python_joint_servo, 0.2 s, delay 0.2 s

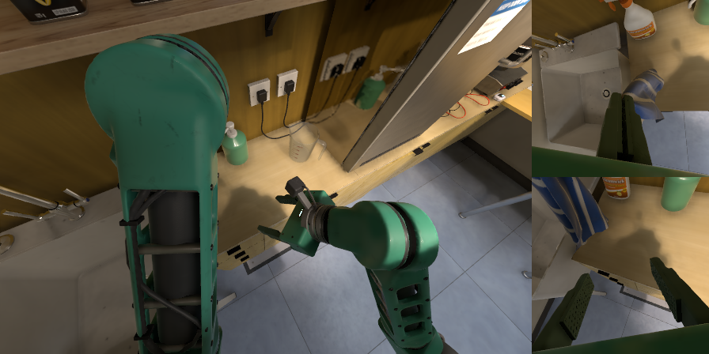R joints -12 -42 52 129 151 122 125, 364 -103 268, 57 35 -74, 53 -85 0, 75. L joints -33 5 96 30 78 156 100, 497 61 385, 42 34 -84, -32 -81 -49, 2. Torso joints 278. Base. Camera 258 -31 683, 43 -23 -88, -47 -88 0
right.servo_j([-0.207, -0.738, 0.909, 2.255, 2.641, 2.129, 2.183])
right.gripper.move(0.075)
left.servo_j([-0.577, 0.088, 1.681, 0.524, 1.365, 2.721, 1.754])
left.gripper.move(0.002)
torso.move(0.278)
base.move(0.000, 0.000, 0.000)

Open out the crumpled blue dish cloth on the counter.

right.servo_j([-0.206, -0.739, 0.907, 2.257, 2.644, 2.127, 2.183])
left.servo_j([-0.575, 0.110, 1.628, 0.577, 1.299, 2.784, 1.690])
left.gripper.move(0.000)
